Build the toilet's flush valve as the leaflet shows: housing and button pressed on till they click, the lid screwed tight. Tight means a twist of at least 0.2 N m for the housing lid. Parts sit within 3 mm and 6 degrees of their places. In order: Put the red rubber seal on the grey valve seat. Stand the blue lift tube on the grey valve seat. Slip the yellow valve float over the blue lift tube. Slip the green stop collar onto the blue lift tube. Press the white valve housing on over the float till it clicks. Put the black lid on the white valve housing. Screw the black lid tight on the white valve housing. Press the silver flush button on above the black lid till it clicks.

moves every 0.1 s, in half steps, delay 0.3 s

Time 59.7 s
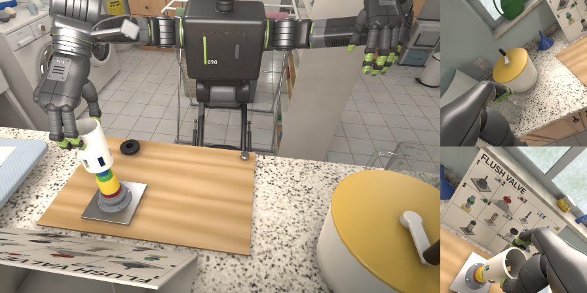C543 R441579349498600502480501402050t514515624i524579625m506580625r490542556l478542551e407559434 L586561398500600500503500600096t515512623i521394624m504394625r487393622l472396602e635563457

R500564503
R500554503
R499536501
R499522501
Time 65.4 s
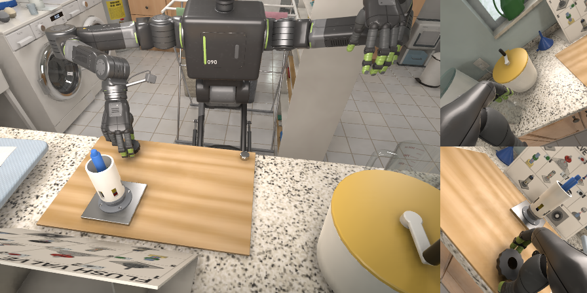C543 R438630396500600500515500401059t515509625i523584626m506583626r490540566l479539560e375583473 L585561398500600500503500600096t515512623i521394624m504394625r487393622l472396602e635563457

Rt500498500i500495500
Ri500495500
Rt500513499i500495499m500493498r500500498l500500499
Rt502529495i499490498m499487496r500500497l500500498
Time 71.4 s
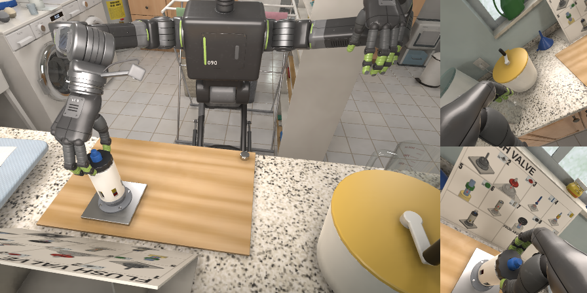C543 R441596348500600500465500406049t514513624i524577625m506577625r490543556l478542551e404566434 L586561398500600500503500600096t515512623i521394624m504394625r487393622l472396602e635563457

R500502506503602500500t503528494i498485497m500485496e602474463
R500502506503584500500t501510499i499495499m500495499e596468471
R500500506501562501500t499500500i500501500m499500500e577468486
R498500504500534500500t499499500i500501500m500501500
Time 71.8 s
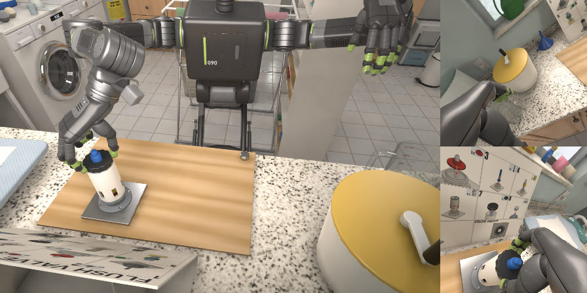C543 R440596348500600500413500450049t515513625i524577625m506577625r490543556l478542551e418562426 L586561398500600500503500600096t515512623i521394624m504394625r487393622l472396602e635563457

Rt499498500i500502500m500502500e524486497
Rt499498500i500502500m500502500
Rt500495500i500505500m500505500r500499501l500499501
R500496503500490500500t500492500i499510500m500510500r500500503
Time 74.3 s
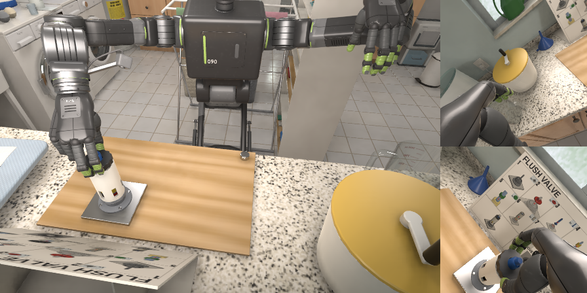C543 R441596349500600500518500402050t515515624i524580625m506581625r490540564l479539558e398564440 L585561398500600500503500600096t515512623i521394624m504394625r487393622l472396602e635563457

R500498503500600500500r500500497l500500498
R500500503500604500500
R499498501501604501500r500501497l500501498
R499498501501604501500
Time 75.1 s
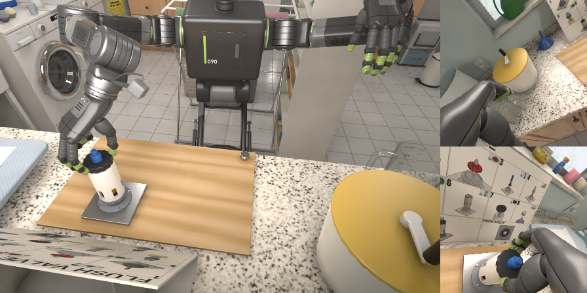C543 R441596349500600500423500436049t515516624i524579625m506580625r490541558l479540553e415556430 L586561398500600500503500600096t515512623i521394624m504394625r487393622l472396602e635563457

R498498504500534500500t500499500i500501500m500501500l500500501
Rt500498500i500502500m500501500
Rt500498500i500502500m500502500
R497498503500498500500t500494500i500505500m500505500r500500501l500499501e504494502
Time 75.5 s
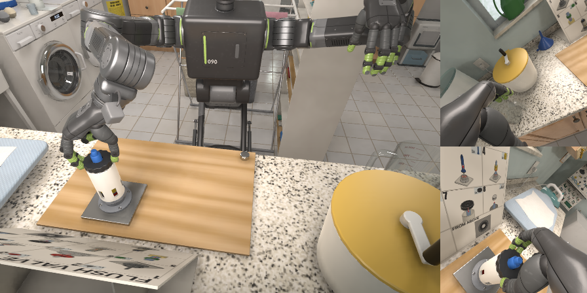C543 R441596349500600500401500487051t515514625i524580626m506581625r490541558l479541552e431556423 L586561398500600500503500600096t515512623i521394624m504394625r487393622l472396602e635563457

R499498501500488500500t500490500i499510500m500510500r500499504l500500502
R499496501500472500500i499507500m500507500r500499504l500500503
R497498503500442500500t501496500i499502500m500503500r500500504l500500503
R497498503500414500500m500499500r499501503l500500503
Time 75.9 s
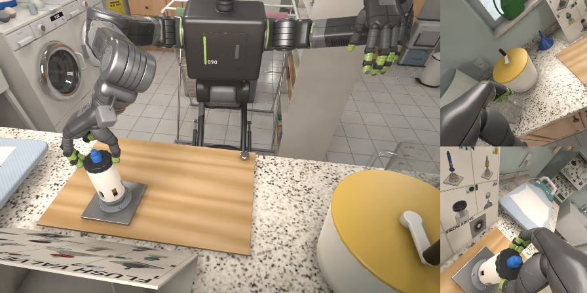C543 R441596349500600500400500493057t515511625i525584626m506584625r490541559l478540553e434556423 L586561398500600500503500600096t515512623i521394624m504394625r487393622l472396602e635563457

R496498504500396500500r500500502
R498498504500392497500r500500502l500500502
R498498504500392497500
R500498503499392499500t500502500i500499500m500497500r500500501l501499502
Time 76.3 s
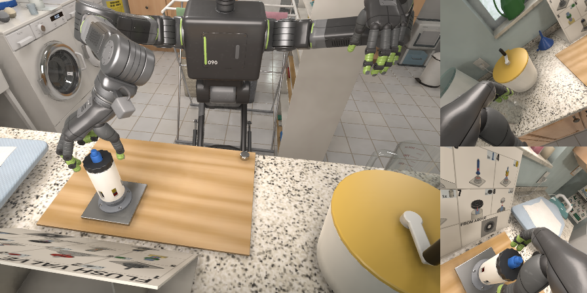C543 R441596349500600500405500468071t515504625i524590626m506591625r490540563l478540556e424553427 L586561398500600500503500600096t515512623i521394624m504394625r487393622l472396602e635563457

R499498501499392499500t500503500m500498500l501499501
R499498501499396499500t500513500i500495500m500494499r500500498l501500499
R499498501499414499500t500503500i500497500m500496500r500500501l501500500
R499498501499436499500t500503500i500496500m500495500r500500501
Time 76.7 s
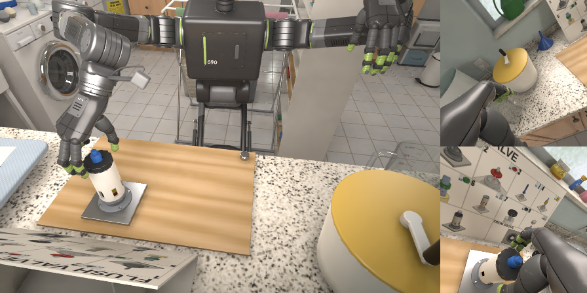C543 R441596349500600501456501410070t515504625i524589626m506589625r490541565l478540559e406556436 L585561398500600500503500600096t515512623i521394624m504394625r487393622l472396602e635563457

R499498501499464499500t500503500i500496500m500495501l500499501
Rt500503500i500496500m500495500
Rt500503500i500496500m500500499
Rt500498500i500496500m500501500
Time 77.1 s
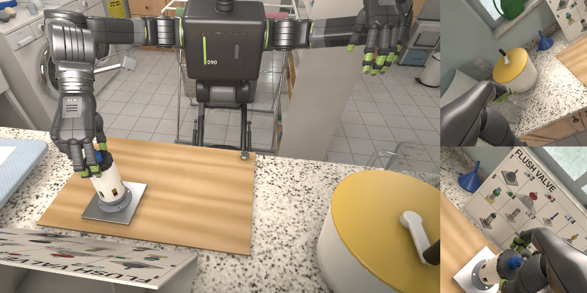C543 R441596349500600500512500401058t515511625i524585626m506584625r490540566l479539559e399562440 L585561398500600500503500600096t515512623i521394624m504394625r487393622l472396602e635563457

Ri500495500m500501500
Rt500512498i500494499m500493499r500500499l500501499
Rt501526495i499488498m500486497r500500497l501500497
Rt503536490i498482497m500482495
Rt503534491r500500497l501500497
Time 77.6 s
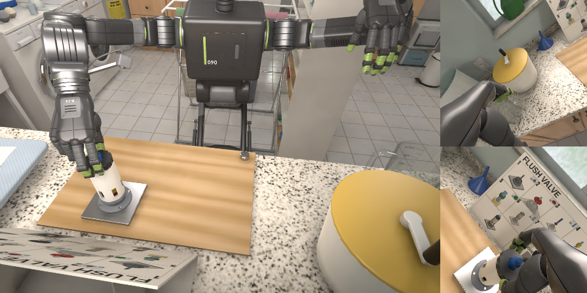C543 R441596349500600500519500402055t515512625i524581626m506583626r490540566l479539560e398562440 L585561398500600500503500600096t515512623i521394624m504394625r487393622l472396602e635563457

Rt503535490i498480496m500480495r500500497l501500497
R499498501
R499498501500510500500r500500497l500500498
R499498501500528500500
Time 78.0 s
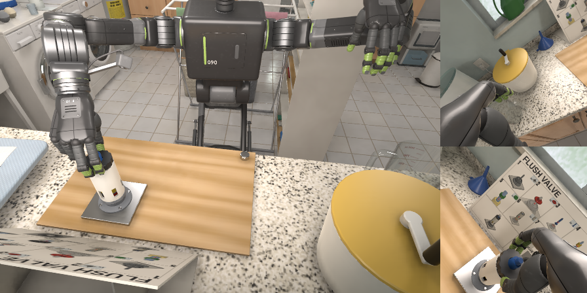C543 R441596349500600500519500402049t515516624i524580625m506581625r490540563l479539556e398562440 L585561398500600500503500600096t515512623i521394624m504394625r487393622l472396602e635563457

R500498503500554500500r499500497l500500498
R500498503500580500500
R500498503501596501500
R500498503501602501500t503535490r500501498l500501499
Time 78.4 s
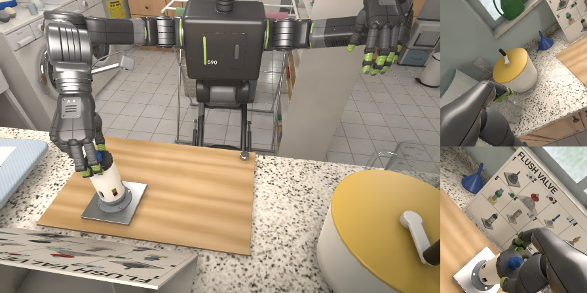C543 R441596349500600500508500400049t515516624i524579625m506580625r491540560l479539554e398562440 L585561398500600500503500600096t515512623i521394624m504394625r487393622l472396602e635563457

R500498503500604500500
R500498503500604500500
R499498501500604500500r500502499l500501499
R498498504501604501500
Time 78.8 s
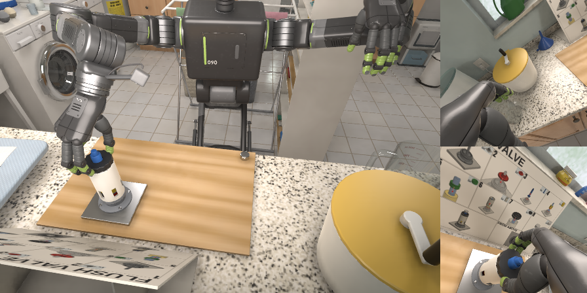C543 R441596349500600500449500414049t515516624i524579625m506580625r490540557l479540552e406557436 L586561398500600500503500600096t515512623i521394624m504394625r487393622l472396602e635563457

R498498504501594501500t501519497i499490499m500490498r500501500
R498498504501572501500t499500500i500500501m500500501r500499500l500499501
R498498504500546500500t499499500i500501500m500501500
R498498504500522500500t500499500i500501500m500502500r500499500
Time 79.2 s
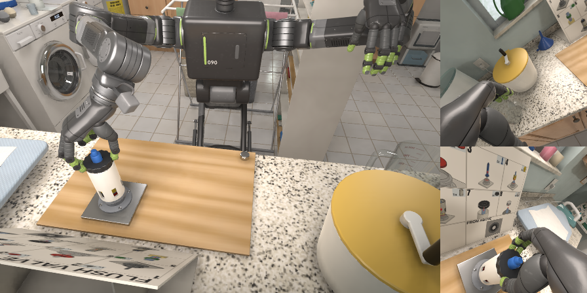C543 R441596349500600500406500466049t516516624i525579625m506580625r490542556l478541551e422554427 L586561398500600500503500600096t515512623i521394624m504394625r487393622l472396602e635563457

Rt500499499i499502499m500502499
Rt500498500i499502500m500502500
R499498501500492500500t500490500i499508500m500507500r500500503l501500502
R499498501500482500500i500509500m500508500r500499503l501499505
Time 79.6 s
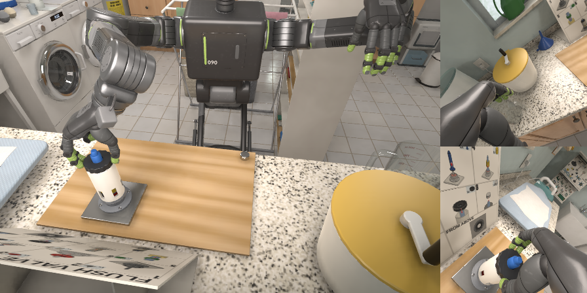C543 R441596349500600500400500493054t516513625i525582626m507583626r490541557l478540552e433556423 L586561398500600500503500600096t515512623i521394624m504394625r487393622l472396602e635563457

R497498503499458499500t500493500i500505500m500505500r500499507
R497498503499428499500m500501500
R497498503499404499500l500500502
R498498504500394500500r500500502l500500502
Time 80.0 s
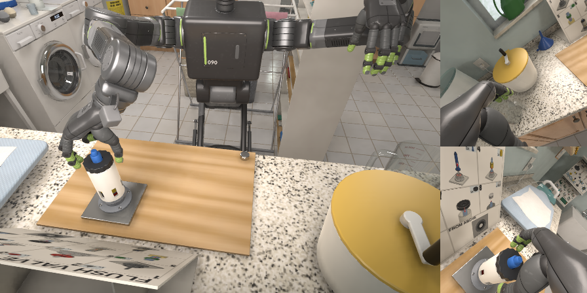C543 R441596349500600500401500486070t516505624i524590625m507590625r490540560l479539555e432556423 L586561398500600500503500600096t515512623i521394624m504394625r487393622l472396602e635563457

R498498504500392500500t500501500r500500502
R500498503500390500500l500500502
R499498501500392497500r500501501
R499498501500392497500t500509500i499495500m500495499r500501500l500501500
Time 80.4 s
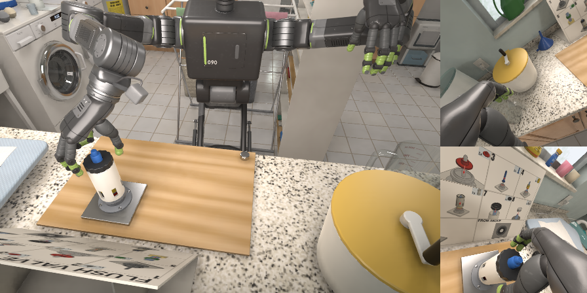C543 R441596349500600500427500431071t515503624i524590625m507590625r490540565l479539558e416554430 L585561398500600500503500600096t515512623i521394624m504394625r487393622l472396602e635563457

R497498503499404499500t500502500i500498500m500498500l501500500
R499498501499424499500t499505500i500495500m500495500
R499498501499452499500t499504500i500495500m500495500r500500501
hold
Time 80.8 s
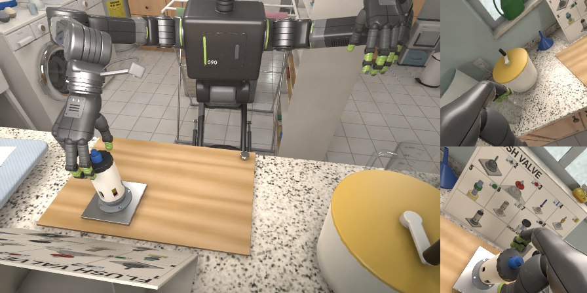C543 R441596349500600501490501401064t516508624i524587625m507587625r490540566l478539559e402559438 L585561398500600500503500600096t515512623i521394624m504394625r487393622l472396602e635563457

R500498503500494500500t500504500i500495500m500495500
Rt500504500i500495500m500495500
Ri500495500m500500501
Rt500501500i500499500m500499500
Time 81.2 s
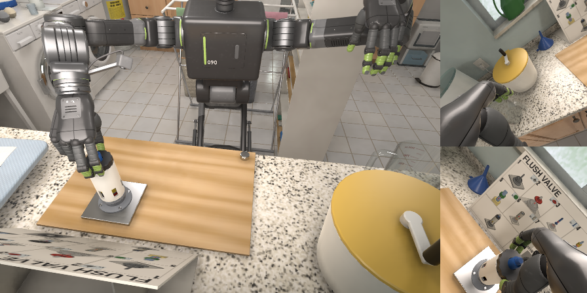C543 R441596349500600500518500402055t515512624i524582625m507582625r491540566l479539560e398563440 L585561398500600500503500600096t515512623i521394624m504394625r487393622l472396602e635563457

Rt501515498i499493499m500492498r499500498l500501499
Rt502528494i499486498m499485496r500500497l500500497
Rt503535491i498482497m499482495
R499498501499502499500r500500497l501500497
R499498501499518499500t504535490i498480496m500480495r500500497e501488501
R499498501500538500500l501501498
R499498501500566500500r500500497l500500498
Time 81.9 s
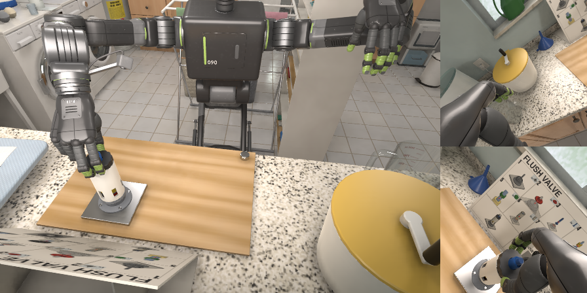C543 R441596349500600500519500402049t515516624i524579625m506581625r490540564l479539557e398563440 L585561398500600500503500600096t515512623i521394624m504394625r487393622l472396602e635563457

R499498501500586500500t503535490l500500498
R499498501500598500500
R500498503500600500500r500501497l500501498
R500498503500602500500
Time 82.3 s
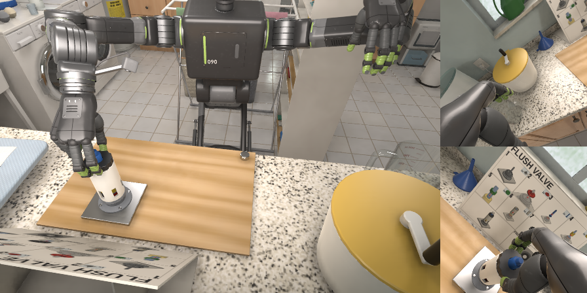C543 R441596349500600500497500400048t515516624i524579625m507580625r491540561l479540555e400560440 L585561398500600500503500600096t515512623i521394624m504394625r487393622l472396602e635563458

R500498503500598503500
R498498504501588501500
R498498504500578500500r499501499l500501499
R497500503500568500500
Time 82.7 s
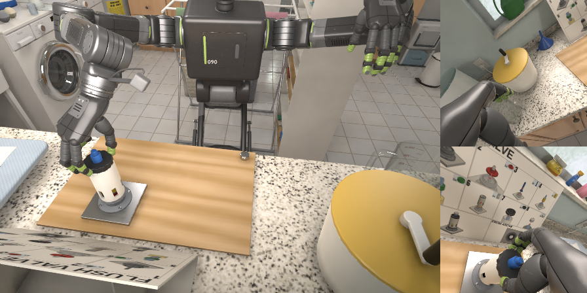C543 R441596349501600500437501423048t515516624i525579625m507580625r491541558l479540552e410555433 L586561398500600500503500600096t515512623i521394624m504394625r487393622l472396602e635563458

R499500501500562500500
R499500501500556500500t508535489i497482496m498479494r500502499
R500500500500546500500
R500500500500530500500t514535490
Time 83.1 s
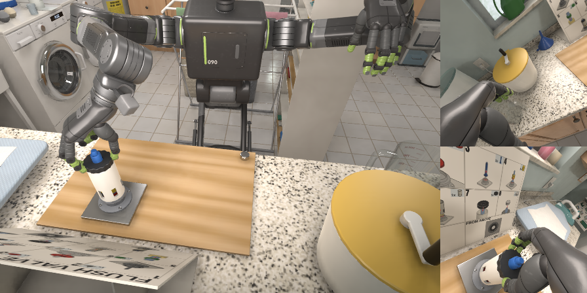C543 R441596348500600500406500465048t511516624i525578625m508581625r490542557l478541551e424555426 L586561398500600500503500600096t515512623i521394624m504394625r487393622l472396602e635563458

hold
Rt520535490i496483497m497477494
Rt521536490
hold
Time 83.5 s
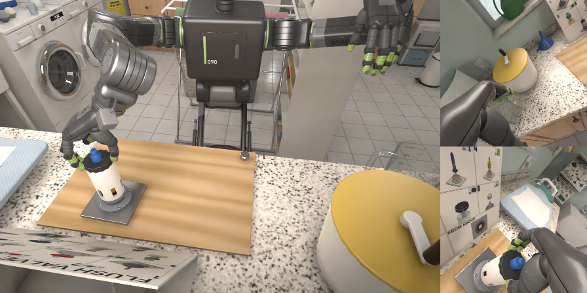C543 R441596348499600500400499493047t504517623i526577625m508582625r490543556l478541551e435557422 L585561398500600500503500600096t515512623i521394624m504394625r487393622l472396602e635563458

R501500501500508497500t522536489
R501500501500518497500t523537489i495483496
R501500501500520497500
Rt524537488
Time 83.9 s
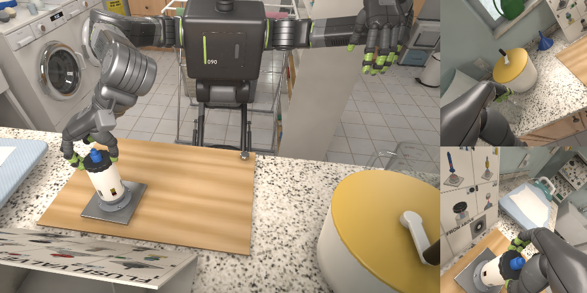C543 R441596348499600500400499494047t506517623i526577625m508582625r490543556l478541551e436557422 L585561398500600500503500600096t515512623i521394624m504394625r487393622l472396602e635563458

R497502500500508500500
hold
R496502501500506500500t516538488m499481494
hold
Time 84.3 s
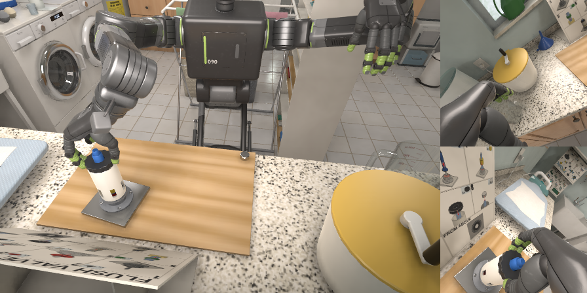C543 R442596348500600500400500501048t511515624i524577625m507581625r490543556l478541551e439557421 L586561398500600500503500600096t515512623i521394624m504394625r487393622l472396602e635563458

hold
R496500501500496500500t512529493i498487498m499486496
R496500501500490500500t504510499i499495499m500495499
Rt499500500i500501500m500501500
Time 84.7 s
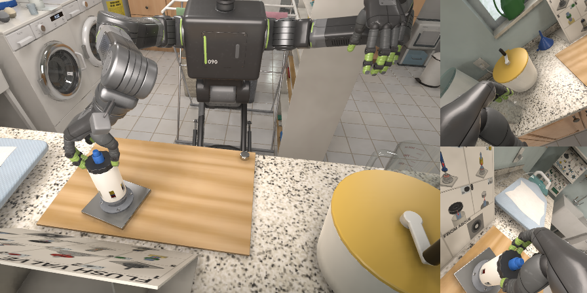C543 R442596348500600500400500502048t514515624i524577625m506579625r490543556l478541551e440558421 L586561398500600500503500600096t515512623i521394624m504394625r487393622l472396602e635563458

R497500500499498499500t499499500m500502500
Rt499499500i500502500m500503500
R499498501500500500500t500499500i500503500m500503500
R498482504t500495499i500506500m500506500r500499501l500499501
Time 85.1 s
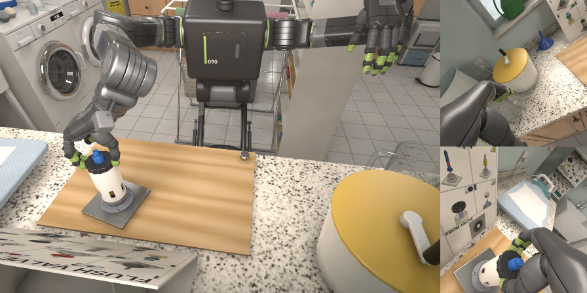C543 R442596348500600500400500497050t516513624i524577625m506579625r490543556l478541551e437557421 L586561398500600500503500600096t515512623i521394624m504394625r487393622l472396602e635563457

R498462504t501501500i500497500m500497500r500497510l501498509
R503438506500496500500t501501500r500497510
R514428509500490500500t501501500i500495500
R540436523500482500500i500497500m500495500l500500502
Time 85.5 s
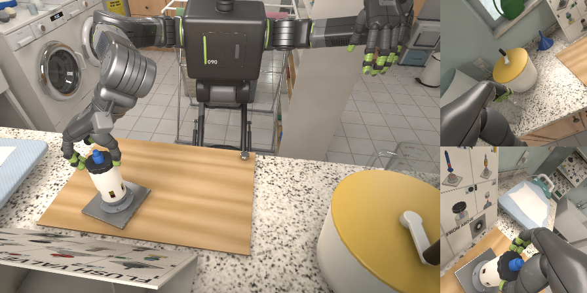C543 R441596347500600500400500497057t514510624i524581625m506583625r490543556l478541551e438557421 L586561398500600500503500600096t515512623i521394624m504394625r487393622l472396602e635563458

R568456538500476500500t500505500m500498500e492458521
R590484550500470500500t501517498i499493499m500494498r500500498l500500498e486456524
R600502555500470500500t500505500i500499500m500498500r500500501l500499500e496454525
R604520556501468499500t500503500i500499500m500498500r500500501l500499500e501470516
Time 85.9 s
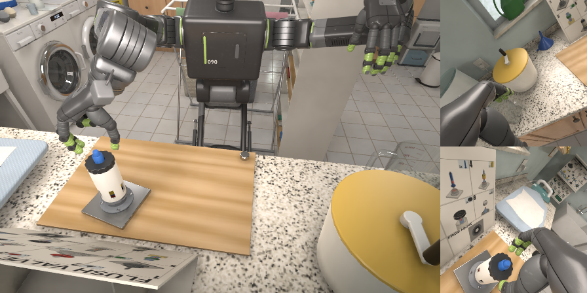C543 R445584349500600500400500492052t515510624i524577625m506579625r490540566l479539560e440551423 L586561398500600500503500600096t515512623i521394624m504394625r487393622l472396602e635563458

R603528555501468499500t499497501i500503501m500501501r500500501l500500501e508480509
R603536555500468497500e510496499
R601540553499470499500e519500496
R600544552501470499500
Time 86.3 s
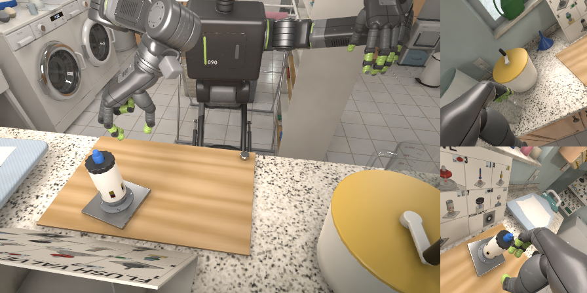C543 R463583358499600500404499472040t515519624i524574625m506575625r490540566l479538559e439543427 L586561398500600500503500600096t515512623i521394624m504394625r487393622l472396602e635563457

R599546553501468499500
R597550552501468499500
R596552550500468500500
R594554549500468500500
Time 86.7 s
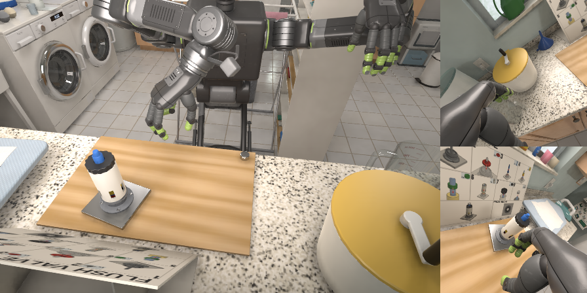C543 R483591368499600500412499453042t515518624i523575626m506575625r490540566l479539560e442542427 L586561398500600500503500600096t515512623i521394624m504394625r487393622l472396602e635563457

R592558549501468499500
R587562547501468499500
R586568546500468497500e549540482
R578572543499470499500e541566473
